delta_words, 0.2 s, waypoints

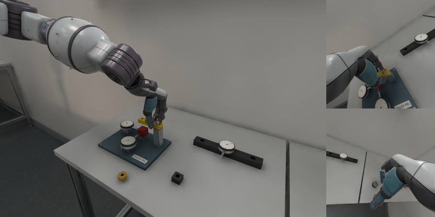R 248 141 155, 0 100 0, 81 0 59, 119, tips 21 -13 152, 30 130 154, 6 130 155. L -30 329 550, -1 100 0, -54 -1 -84, 20, tips 22 -36 153, 30 -77 154, 6 -77 154. Camera 439, 0 45 89, 100 0 0

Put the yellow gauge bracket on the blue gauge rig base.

R right 0i500500500m500500500 L down 4 close 15t503477493i499515495m500508496
